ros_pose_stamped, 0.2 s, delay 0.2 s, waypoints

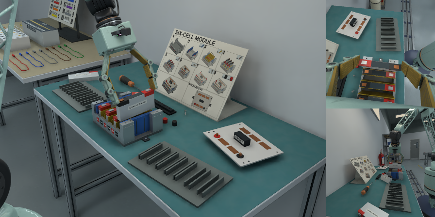R 233 -565 166, -50 -6 -86, -3 100 -6, 147. Camera -680 3 668, 71 -53 -46, -60 -80 0
pose: {position: {x: 0.2326, y: -0.5650, z: 0.1657}, orientation: {x: 0.008, y: -0.965, z: 0.031, w: 0.259}}
gripper: {position: 0.1473}

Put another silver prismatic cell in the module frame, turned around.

pose: {position: {x: 0.2330, y: -0.5649, z: 0.1613}, orientation: {x: 0.008, y: -0.966, z: 0.031, w: 0.258}}
gripper: {position: 0.1296}
